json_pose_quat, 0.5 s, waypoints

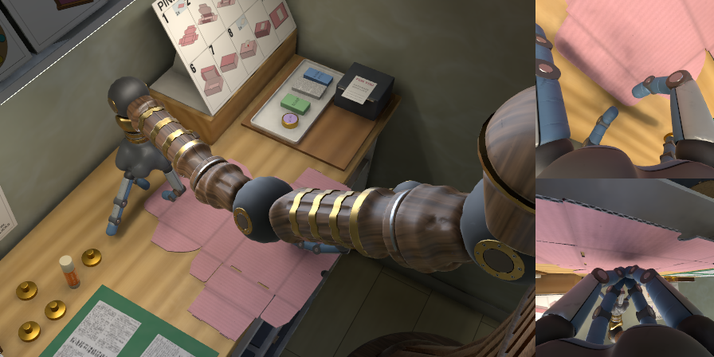R 460 -1 838, 72 25 -64, 20 81 54, 0, tips 0 -8 180, 10 1 181, -1 9 181, -11 0 179. L 789 71 828, -13 0 -99, -99 3 13, 42, tips 0 30 163, 144 0 159, 0 -31 163, -146 0 157. Base. Camera 122 736 1983, 32 -56 -77, -85 -53 4
{"right": {"position": [0.460, -0.001, 0.838], "rotation": [0.358, 0.206, 0.882, 0.225], "gripper": 0.000, "thumb": [0.000, -0.008, 0.180], "index": [0.010, 0.001, 0.181], "middle": [-0.001, 0.009, 0.181], "ring": [-0.011, 0.000, 0.179]}, "left": {"position": [0.789, 0.071, 0.828], "rotation": [0.044, 0.696, -0.715, -0.045], "gripper": 0.042, "thumb": [0.000, 0.030, 0.163], "index": [0.144, 0.000, 0.159], "middle": [0.000, -0.031, 0.163], "ring": [-0.146, 0.000, 0.157]}, "base": [0.000, 0.000, 0.000]}

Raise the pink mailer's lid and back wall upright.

{"right": {"position": [0.464, -0.001, 0.823], "rotation": [0.357, 0.207, 0.883, 0.225], "thumb": [0.000, 0.016, 0.164], "index": [-0.025, 0.000, 0.155], "middle": [0.000, -0.025, 0.155], "ring": [0.021, 0.000, 0.156]}, "left": {"position": [0.791, 0.067, 0.806], "rotation": [0.043, 0.696, -0.715, -0.047], "thumb": [0.000, 0.031, 0.163], "index": [0.148, 0.000, 0.156], "ring": [-0.147, 0.000, 0.157]}}
